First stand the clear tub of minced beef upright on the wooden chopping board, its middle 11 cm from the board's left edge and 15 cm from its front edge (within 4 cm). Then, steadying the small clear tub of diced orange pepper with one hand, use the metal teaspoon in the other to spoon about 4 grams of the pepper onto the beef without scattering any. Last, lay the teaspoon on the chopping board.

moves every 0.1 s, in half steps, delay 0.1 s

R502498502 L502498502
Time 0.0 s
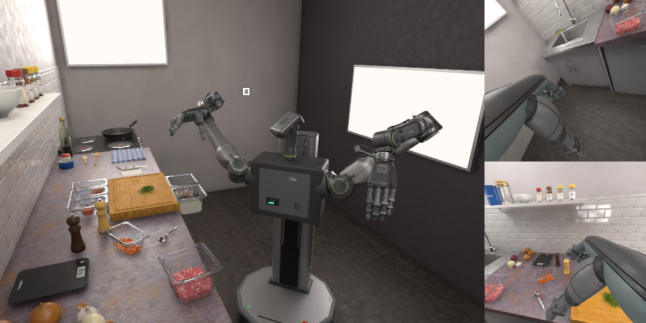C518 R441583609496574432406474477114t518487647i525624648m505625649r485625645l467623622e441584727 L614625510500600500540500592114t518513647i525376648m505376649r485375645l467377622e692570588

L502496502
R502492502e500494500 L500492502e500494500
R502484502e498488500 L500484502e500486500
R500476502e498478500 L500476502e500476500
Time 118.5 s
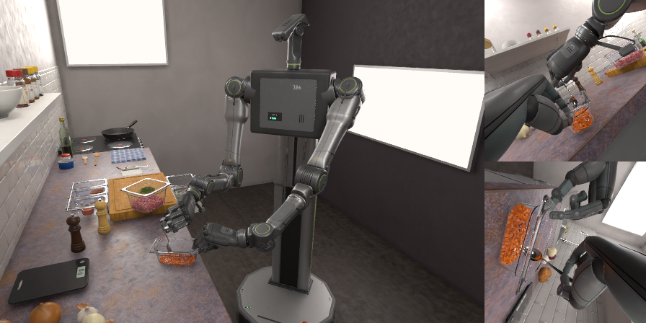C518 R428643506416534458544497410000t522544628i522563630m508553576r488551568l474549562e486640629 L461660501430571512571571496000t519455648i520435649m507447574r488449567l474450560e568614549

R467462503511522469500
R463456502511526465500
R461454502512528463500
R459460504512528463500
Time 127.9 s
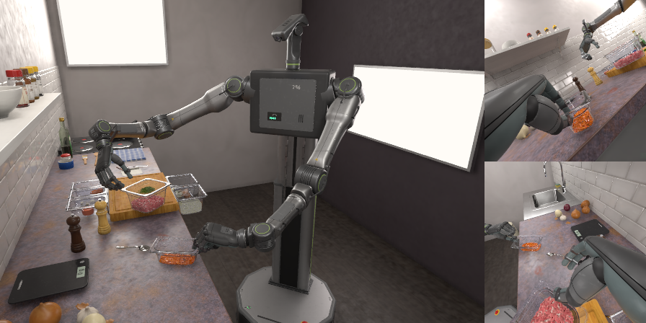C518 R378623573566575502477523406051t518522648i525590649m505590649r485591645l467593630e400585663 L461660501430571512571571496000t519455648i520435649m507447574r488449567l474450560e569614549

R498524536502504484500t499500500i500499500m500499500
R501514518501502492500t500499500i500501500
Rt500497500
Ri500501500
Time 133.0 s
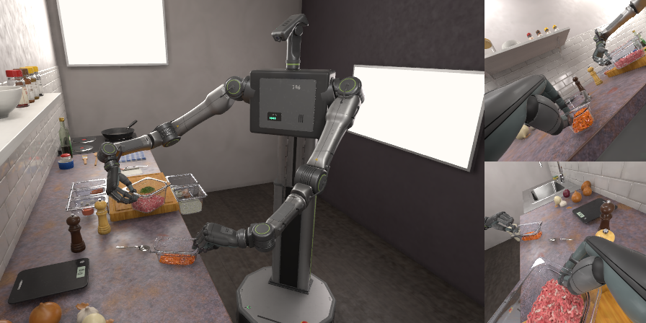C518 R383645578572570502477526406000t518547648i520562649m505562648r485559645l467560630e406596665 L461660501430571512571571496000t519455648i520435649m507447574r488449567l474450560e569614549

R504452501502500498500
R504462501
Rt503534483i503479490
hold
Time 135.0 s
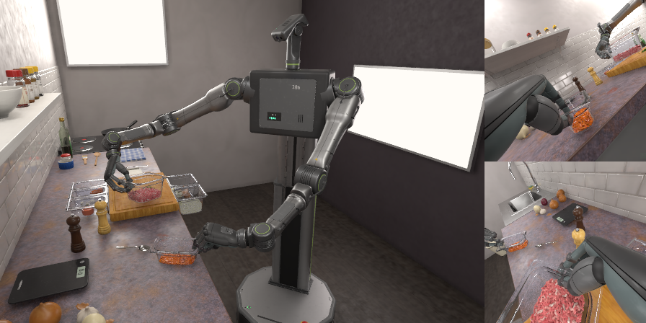C518 R373638590569570480448528419000t519544648i531559649m505562649r485562646l467560630e404584690 L461660501430571512571571496000t519455647i520435649m507447574r488449567l474450560e569614549

R467504568500542498500t503537483i495488495
R472508562500538498500t505535483i500482492
R477514555502534500500
R481516546502528500500i496483492
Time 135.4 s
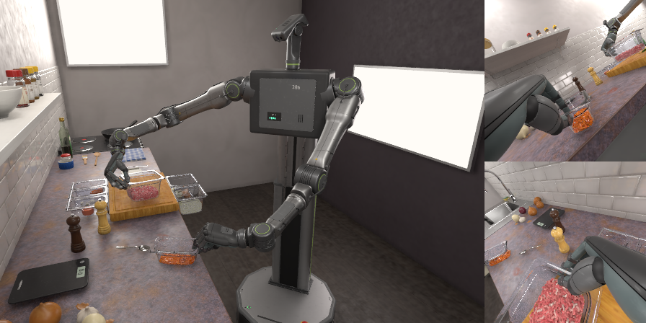C518 R367639600562569464431527433000t519546648i530561650m505562649r484561645l467560630e406578703 L461660501430571512571571496000t519455647i520435649m507447574r488449567l474450560e569614549

R489520531502518498500i492488494
R495520517500510498500
R501522508i497484493
R503518505t504535484i498482492
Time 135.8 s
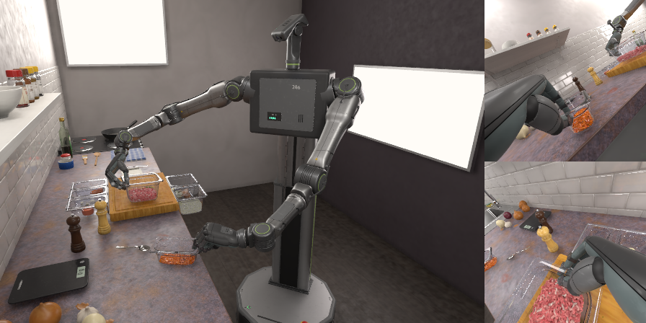C518 R364643605558570458424527441000t518546647i525562649m505562649r484561645l467560630e408579706 L461660501430571512571571496000t519455647i520435649m507447574r488449567l474450560e569614549

R504510503
hold
hold
Ri500480492
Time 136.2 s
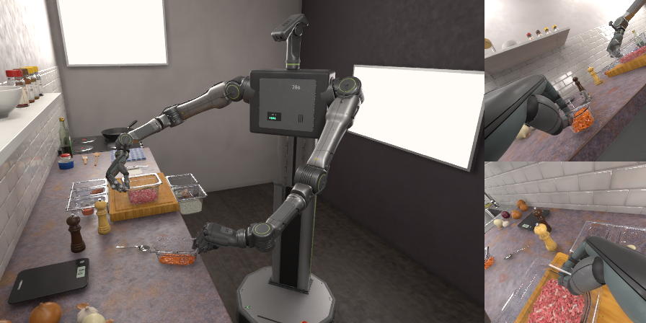C518 R364646605558570458424527441000t518547648i523563649m505562649r485560644l467560630e408580706 L461660501430571512571571496000t519455647i520435649m507447574r488449567l474450560e569614549

hold
hold
R504498501500500500500t503523491i503486495m500495498r501496498
Rt501506499i501497499m500499500r500499500
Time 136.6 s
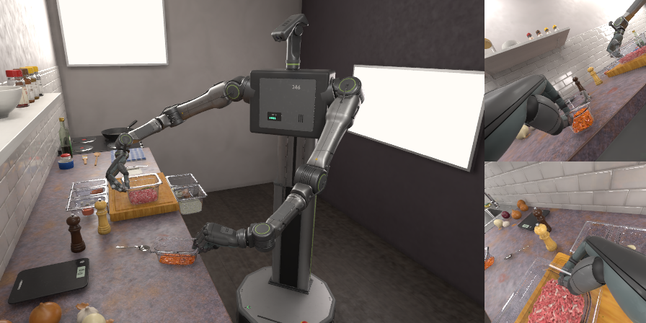C518 R364646605558570458424527441000t517546648i520562650m505562649r485559644l467560630e408580705 L461660501430571512571571496000t519455647i520435649m507447574r488449567l474450560e569614549

Rt501500500i500501500m500501500r500501500
Rl500501500
Rt500500499i499501500m500501500r500501500l500502500
Ri500501500m500502500r500502500l500502500
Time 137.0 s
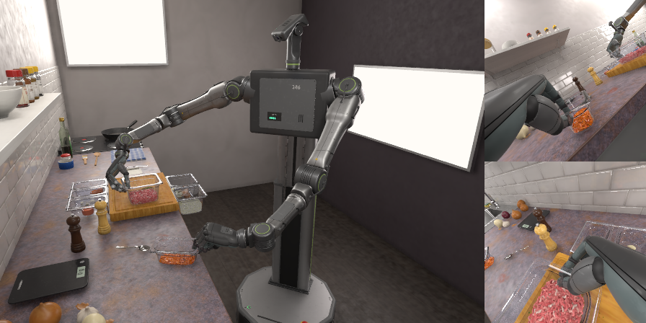C518 R364646605558570458424527441002t518544648i521564650m505563649r484561644l467561630e408580705 L461660501430571512571571496000t519455647i520435649m507447574r488449567l474450560e569614549

Rt500497499i499505500m500505500r500505500l500504500
Rt500494499i501510499m500509500r500510500l500508500
R504496503t500490500i502514500m500510500r501509500l499514500
Rt500490500i503511499m500511500r501510500l500512500
Rt500490501i503509500m500510500r500511500l499514500
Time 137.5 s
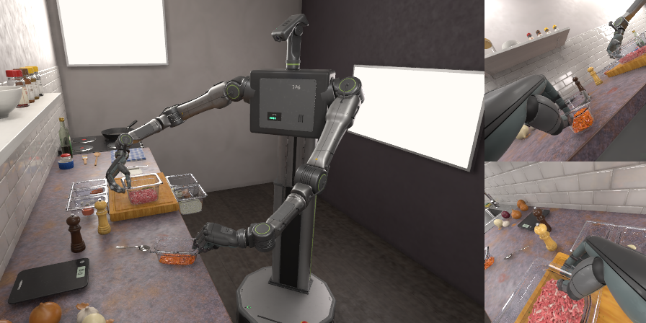C518 R365646605558570458424528441021t518536647i522576649m505574649r485571644l467573630e408580705 L461660501430571512571571496000t519455647i520435649m507447574r488449567l474450560e569614549

Rt500490500i502508500m500511500r500514500l500514500
Ri501507500r500511500
Rt500497500
hold
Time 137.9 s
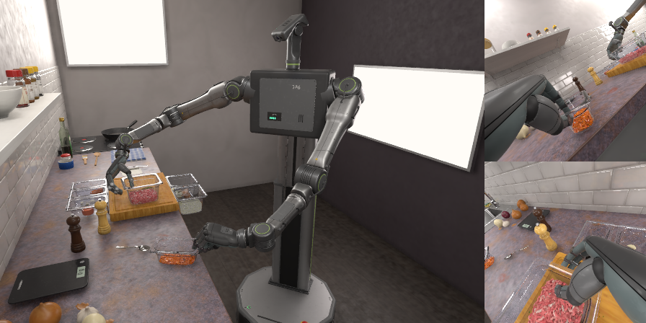C518 R365646605558570458424528441043t517525648i525586649m505586649r485586644l467588630e408580705 L461660501430571512571571496000t519455647i520435649m507447574r488449567l474450560e569614549

hold
R502492500
R498482500
R496468497498500500500
R492452499
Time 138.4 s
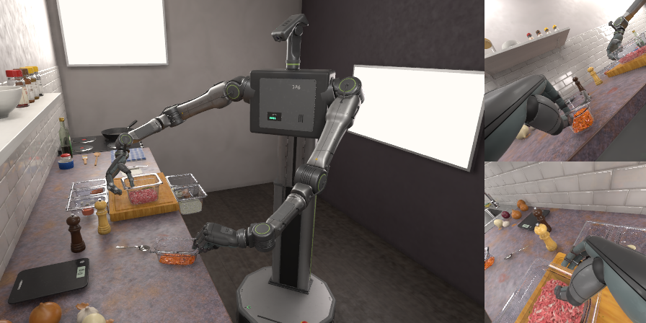C518 R364644604558569458424528441043t517525648i525587649m505586649r485587644l467589630e408579705 L461660501430571512571571496000t519455647i520435649m507447574r488449567l474450560e569614549

R491440505498500502500 Lt500492498
R490428513
R491420521
R490418525
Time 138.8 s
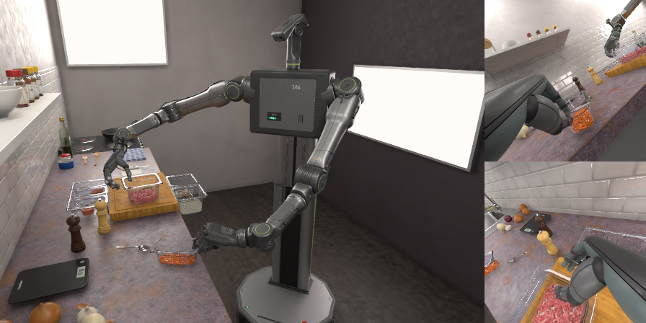C518 R362636605558569457424527441043t517525648i525587649m505586649r485587644l467589630e405569708 L461660501430571512571571496000t519455648i520435649m507447574r488449567l474450560e569614549

R492424525
R493438519
R498454514
R499472508
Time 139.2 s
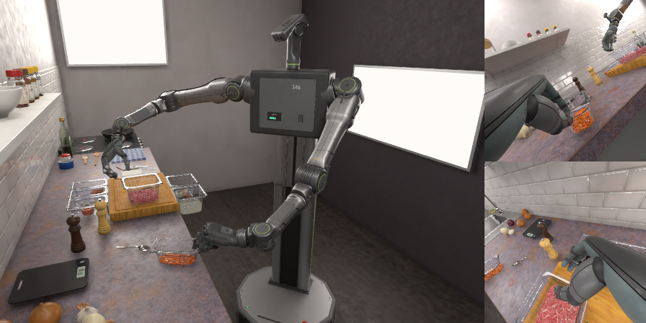C518 R360624609558570457424526441043t517525648i525587649m505586649r485587644l467589630e403556710 L461660501430571512571571496000t519455648i520435649m507447574r488449567l474450560e569614549

R501486506
hold
hold
hold
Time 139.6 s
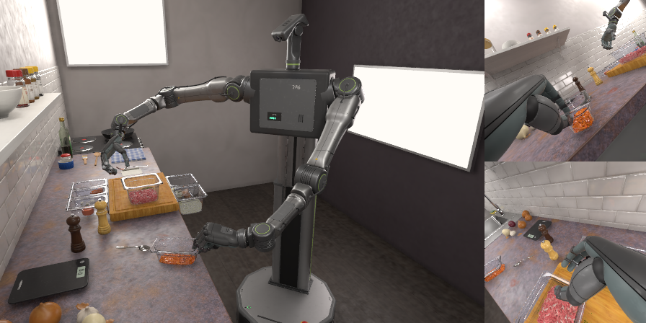C518 R360622609558569457424527441043t517525648i525587649m505586649r485587644l467589630e403555711 L461660501430571512571571496000t519455648i520435649m507447574r488449567l474450560e569614549

hold
Rt500494501i499507502m500493496r500497499
Rt500482502i497519502m501479482r501481490l503489498
Rt501474501i495531500m502468460r502463467l507467483
Rt501473499i495528497m502475453r503466445l508459461
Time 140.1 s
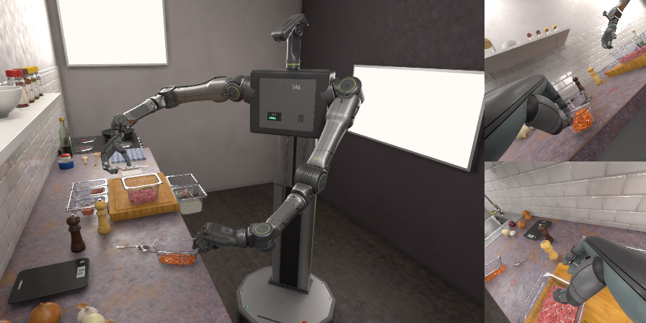C518 R360622609558569457424527441059t517508650i522607651m506562627r486564630l471572626e403555711 L461660501430571512571571496000t519455648i520435649m507447574r488449567l474450560e569614549

Rt500479497i496517496m501491467r502483452l504473447
Rm501500482r501498471l501492464
Rm500500491r500502492l500501483
Rr500501496
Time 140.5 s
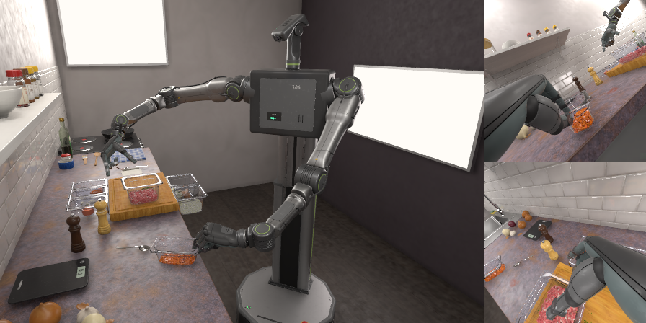C518 R360622609558569457424527441081t517488647i518620649m507553590r488547581l474546574e403555711 L461660501430571512571571496000t519455648i520435649m507447574r488449567l474450560e569614549

Rm500499498l501500498
Rl500500498
R512494500t500507501i500497500
R527488496499496504500t500511501i500493500
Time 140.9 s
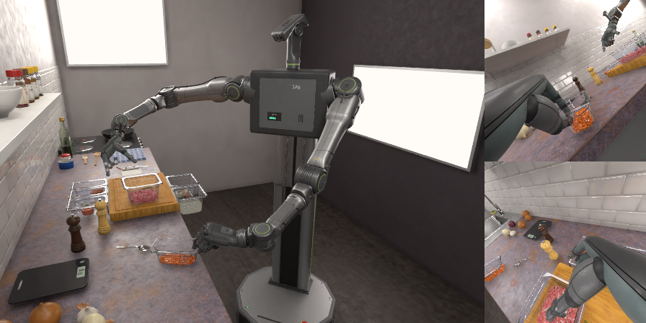C518 R360622609558569457424527441078t518489647i518618649m507552588r488548579l474546572e403555711 L461660501430571512571571496000t519455648i520435649m507447574r488449567l474450560e569614549

R549484483500490510500t500513501i500492500
R572482467503484517500t500511500i500493499
R589488447505478523500t500510500i500493499
R594498428506472527500t500509499i500491500
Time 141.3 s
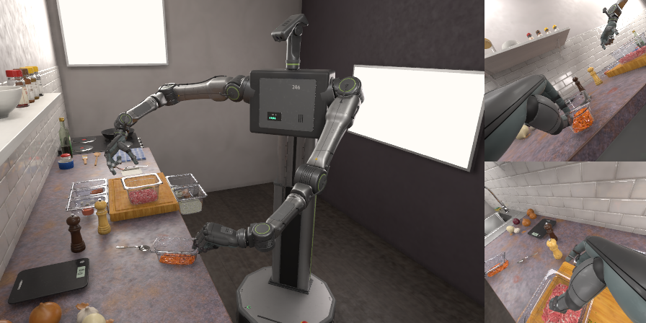C518 R369621605555574462427522436057t518505648i518608649m507552588r488548579l474546571e403550712 L461660502430571512571571496000t519455648i520435649m507447574r488449567l474450560e569614549

R590510413506468529500t500510494i500490495
R580524399505466531500t500511486i500490489
R569536391505466533500t501510484i501491485 Lt501491497
R560544386505466533500t501506488i501492486
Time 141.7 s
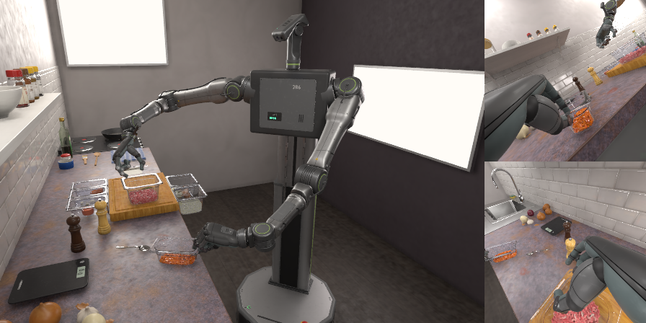C518 R382625590548584474437513423035t518520635i518593638m507552588r488548579l474546571e403567705 L461660501430571512571571496000t519455648i520435649m507447574r488449567l474450560e569614549

R553552381507466535500t501506493i501491492
R545558379507466535500t501507496i501490496
R539564379507466535500t501509498i501490499
R531568379507468533500t501508500i501494500
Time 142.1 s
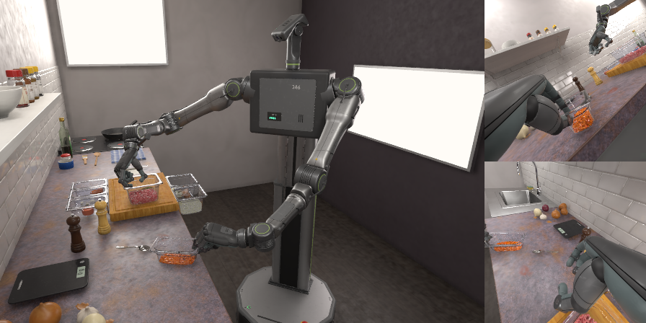C518 R389636569533593487453504412018t520530628i520580630m507552588r488548579l474546571e408593684 L461660501430571512571571496000t519455648i520435649m507447574r488449567l474450560e569614549

R525572380507468533500i501495500
R516576383507468531500t501500500
R508580386505468531500t500500499
R497584390505470531500t500502500
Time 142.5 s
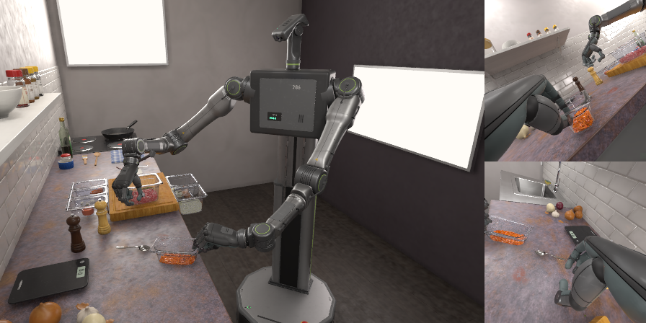C518 R391648552521598494468501405014t521532628i521576630m507552588r488548579l474546571e417610659 L461660501430571512571571496000t519455647i520435649m507447574r488449567l474450560e569614549

R487584399504472529500t500502500
R478580410504476527500t500502499i500496499m500500499r500500499l501500499
R473572425503480523500t500501500i500499500m500500501r500500499l501500500
R470560443501486518500t500501500i500499500m500500501
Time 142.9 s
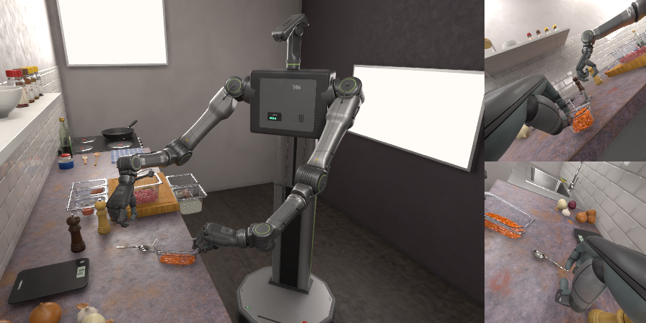C518 R388661536507600499482500402010t520535628i521574629m507552588r488548578l475546571e424614638 L461660501430571512571571496000t519455647i520435649m507447574r488449567l474450560e569614549

R470548459502490514500i500501500m500500501r500500501
R472536471500492510500t500501500
R478526482
R487514492499498506500
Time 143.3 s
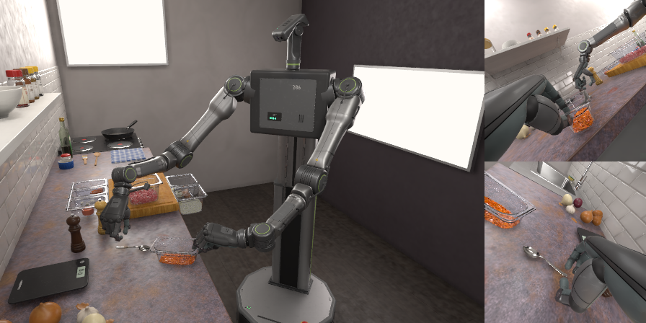C518 R382669530501600500488500401010t520536628i521575629m507552589r488548579l475546571e425612629 L461660501430571512571571496000t519455647i520435649m507447574r488449567l474450560e569614549

hold
hold
hold
hold
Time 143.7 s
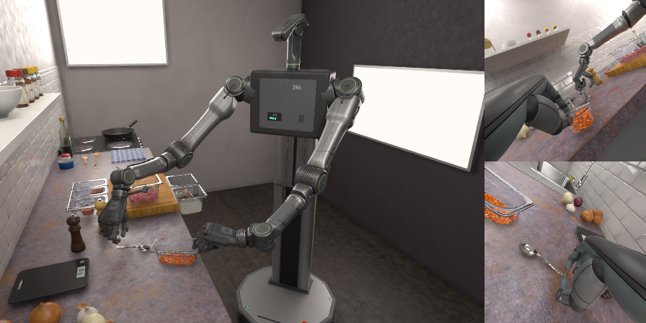C518 R382670530500600500488500401010t520536628i521575629m507552589r488548579l475546571e426612628 L461660501430571512571571496000t519455647i520435649m507447574r488449567l474450560e569614549

hold
R502500502
R502504502
R502508502
R504510503
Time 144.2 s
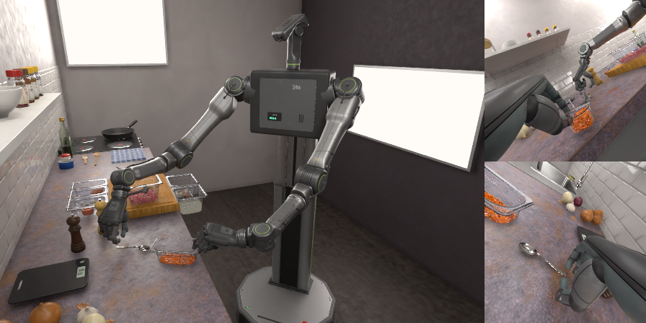C518 R381671530500600500488500401010t520536628i521575629m507552589r488548579l475546571e426613628 L461660501430571512571571496000t519455647i520435649m507447574r488449567l474450560e569614549

R504510503
R504512503
R502512502
R502510502
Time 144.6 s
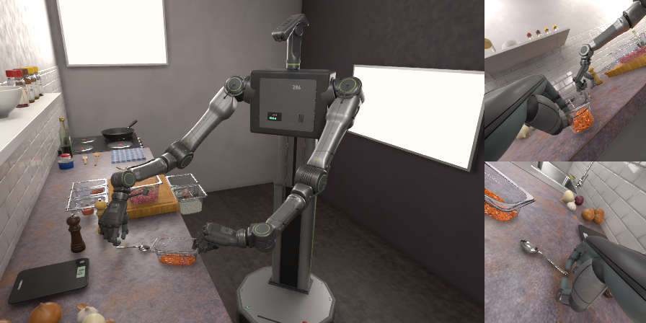C518 R382673530500600500488500401010t520536628i521575629m507552589r488548579l475546571e427613628 L461660501430571512571571496000t519455647i520435649m507447574r488449567l474450560e569614549

R502508500
R504506501
R504506501
R504506503
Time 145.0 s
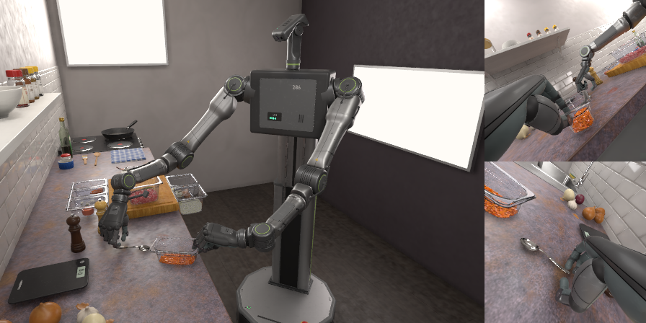C518 R382675530500600500488500401010t520536628i521575629m507552589r488548579l475546571e427613627 L461660501430571512571571496000t519455647i520435649m507447574r488449567l474450560e569614549

R502506502
R502506502
R504506501
R504506501
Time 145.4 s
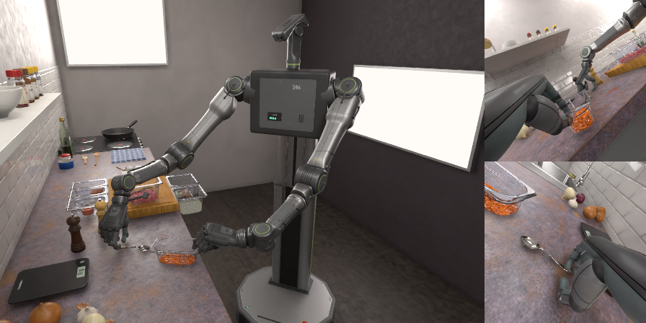C518 R381676530500600500488500401010t520536628i521575629m507552589r488548579l475546571e427613627 L461660501430571512571571496000t519455647i520435649m507447574r488449567l474450560e569614549

R504506501
R504496503i499501501
hold
Ri499502502
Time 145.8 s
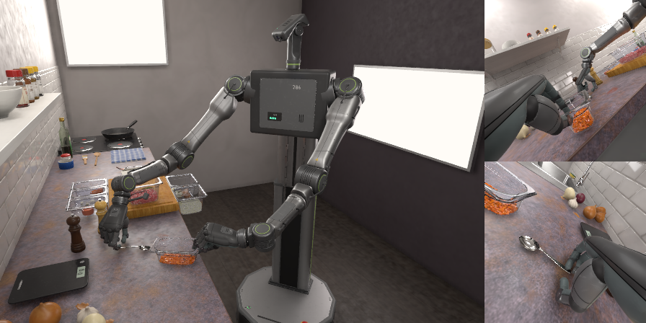C518 R381676530500600500488500401010t521536628i521575629m507552589r488548579l475546571e427613627 L461660501430571512571571496000t519455647i520435649m507447574r488449567l474450560e569614549

hold
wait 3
R504488503
R504480501
R512476490
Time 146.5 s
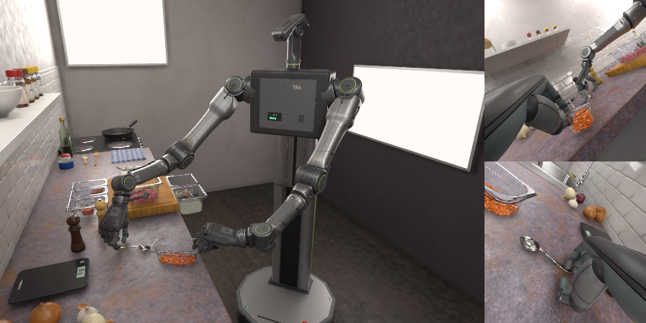C518 R382676530500600500488500401010t521536628i521576630m507552589r488548579l475546571e427613627 L461660501430571512571571496000t519455647i520435649m507447574r488449567l474450560e569614549

R520478477
R525486471i500499499
R524492473
R519494483
